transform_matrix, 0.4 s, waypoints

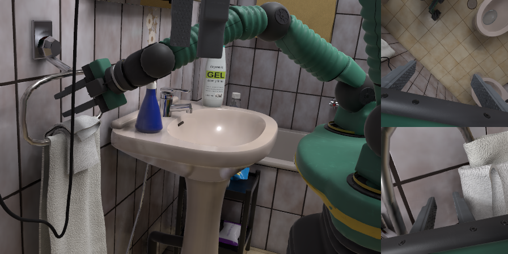R 752 90 935, 87 -9 -49, -48 5 -87, 34. L 379 467 1131, 0 0 -100, -47 88 0, 110. Base. Camera 286 907 1157, 19 -94 -27, -97 -22 8
right matrix: -0.102 -0.484 0.869 0.752 -0.995 0.051 -0.088 0.090 -0.001 -0.874 -0.487 0.935; gripper: 0.034
left matrix: -0.883 -0.470 0.001 0.379 -0.470 0.883 -0.003 0.467 0.000 -0.003 -1.000 1.131; gripper: 0.110
base: 0.000 0.000 0.000

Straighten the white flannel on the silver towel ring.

right matrix: -0.102 -0.484 0.869 0.608 -0.995 0.051 -0.088 0.109 -0.002 -0.873 -0.487 0.992
left matrix: -0.883 -0.470 0.002 0.378 -0.470 0.883 -0.001 0.467 -0.001 -0.002 -1.000 1.131
